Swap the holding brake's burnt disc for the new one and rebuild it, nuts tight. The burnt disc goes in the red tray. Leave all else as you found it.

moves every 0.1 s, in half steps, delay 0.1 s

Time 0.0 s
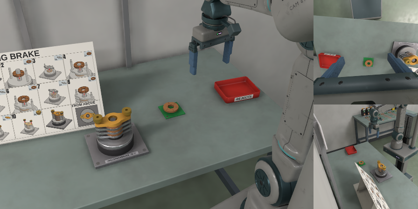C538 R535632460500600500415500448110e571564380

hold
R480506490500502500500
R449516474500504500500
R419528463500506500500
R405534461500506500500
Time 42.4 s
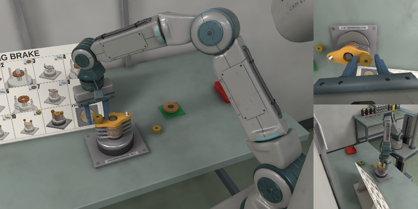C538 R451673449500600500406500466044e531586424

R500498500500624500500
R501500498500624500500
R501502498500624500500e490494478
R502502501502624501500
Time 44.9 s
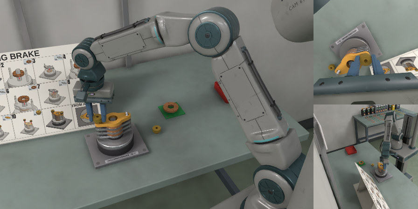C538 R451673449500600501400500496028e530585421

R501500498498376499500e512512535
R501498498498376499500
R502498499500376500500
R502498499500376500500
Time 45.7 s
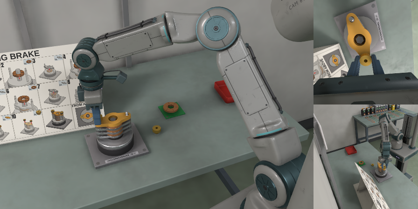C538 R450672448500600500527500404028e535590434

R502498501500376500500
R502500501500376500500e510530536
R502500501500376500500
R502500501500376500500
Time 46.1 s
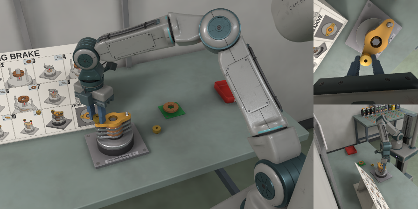C538 R451672448500600500592500461028e537595441

R499498502500376500500
R499498502500376500500e504534535
R499498502500376500500
R499498502500376500500
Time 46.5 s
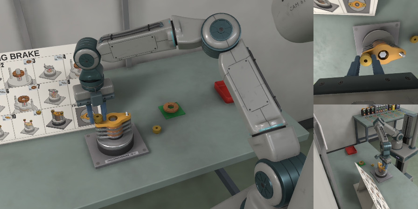C538 R451672448500600500588500548028e538602448

R500500500500380500500e503534526
R499500502500404500500
R499500502500432500516
R499500502500464500500
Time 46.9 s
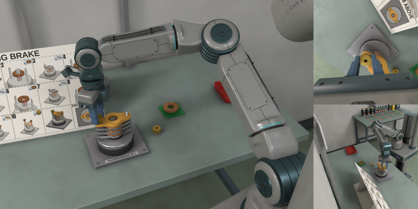C538 R452672448500600500525500597028e539608453

hold
R501500498500498500500
R501500498
hold
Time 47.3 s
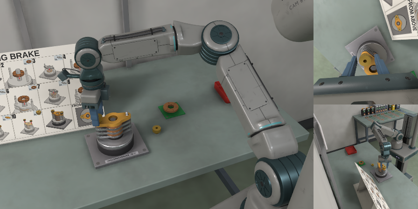C538 R452672449500600500509500600044e539609454

hold
R500500500500550500500
R500500500500600500500e499476483
R501498498500622500500
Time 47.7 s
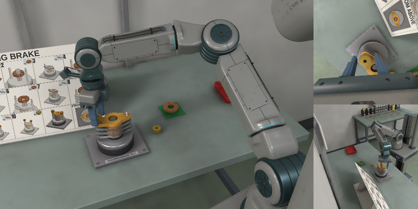C538 R452672449500600500532500595044e539608453

R502500501500624500500
R502500501500624500500e496468472
R500500500500624500500
R498500499500624500500
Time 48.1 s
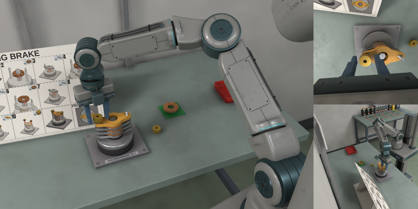C538 R452672448500600500589500545044e538601448

R498500499500624500500
R498500499500624500500e492474471
R500500500500624500500
R500500500500624500500
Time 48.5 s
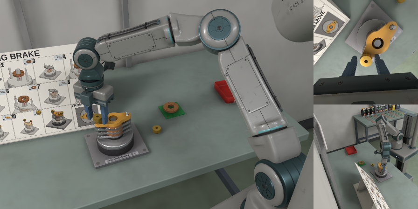C538 R450673448500600500585500448044e537595441

R500500500500624500500
R500498500500624500500e489482467
R500498500500624500500
R500498500500624500500
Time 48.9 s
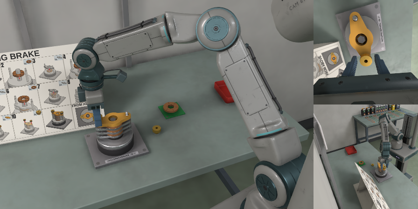C538 R450673448500600500523500403044e534590433

R500498500500624500500
R502500501500624500500e489486474
R502500501500622500500
R502500501500622500500
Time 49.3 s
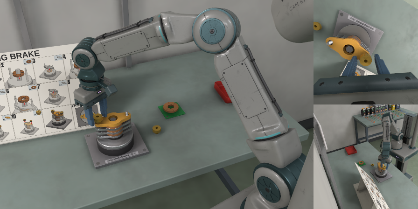C538 R450673449500600500430500429044e532587427

R501498498500624500500
R501500498500624500500
R500500500500624500500
R500500500500624500500
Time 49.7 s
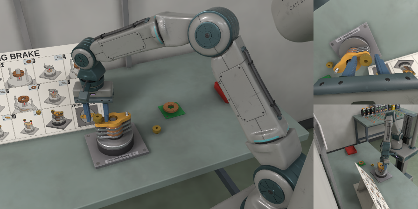C538 R451672449500600500400500499044e529585420

R500498500500624500500e490494478
R502498501500624500500
R502498501500624500500
R500500500500624500500
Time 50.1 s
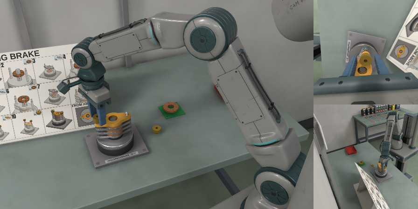C538 R452672449500600500446500584044e527583415

R500500500502618501500
R499500502502596501500
R500498500500568500460
R500498500500536500460
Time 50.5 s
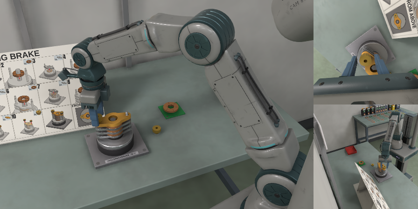C538 R452672448500600500520500598044e524583410

R500500500500512500460
R502500501500502500490
R502500501500500500490
R502500501500500500490
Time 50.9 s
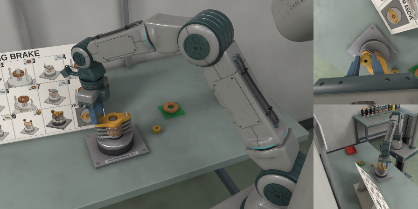C538 R452672448500600500530500595028e523583409

hold
hold
R499500502
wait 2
R500500500500450500500e510502516
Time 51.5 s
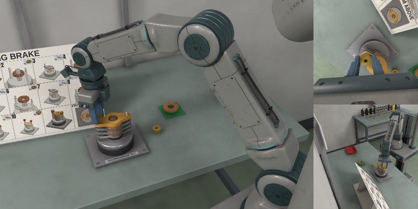C538 R452672448500600500530500595028e523583409

R502500501500400500500
R502502501500378500500
R502502501500376500500
R502502501500376500500
